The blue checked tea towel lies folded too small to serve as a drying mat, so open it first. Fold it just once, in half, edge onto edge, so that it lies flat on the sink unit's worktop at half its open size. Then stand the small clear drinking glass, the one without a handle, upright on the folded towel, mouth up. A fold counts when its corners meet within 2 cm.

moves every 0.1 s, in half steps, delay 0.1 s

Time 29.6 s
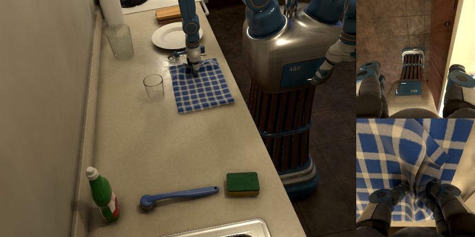C545 R495706538499600503484497599016t500479616i515517618m485518618e498574535 L601650434500600500401500486115t500572616i515429617m485429617e625570503

R500500496i500493502m500493502
R502498496t500505500i500492500m500493502
Rt500506500i500492499m500492500
R500500498t500506499m500493498
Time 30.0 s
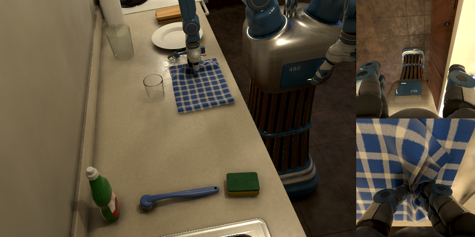C545 R495705537499600503484497599006t500484617i515511620m485513621e498574534 L601650434500600500401500486115t500572616i515429617m485429617e625570503

Rt500507499m500494498
Rt500502499
Rt500504498i499498499m500499500
Rt500509495i499493497m500495498
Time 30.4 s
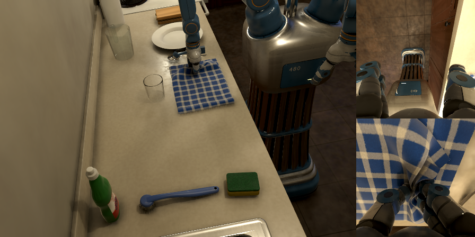C545 R495705537499600503484497599003t500485618i516511621m485509620e499574534 L601650434500600500401500486115t500572616i515429617m485429617e625570503

Rt500515491i499488494m500490495
Rt500518488i499484491m500486492
hold
R500502500t500514490
Ri499487493m501489494
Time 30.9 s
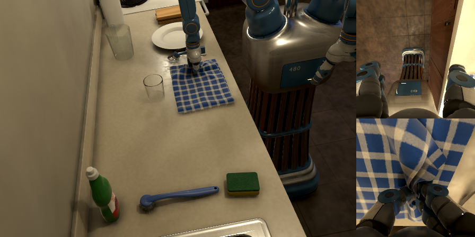C545 R495705537499600503484497599000t500489616i516508620m484507619e498574534 L601650434500600500401500486115t500572616i515429617m485429617e625570503

hold
R500494498
R501478494
R503464488500500498500
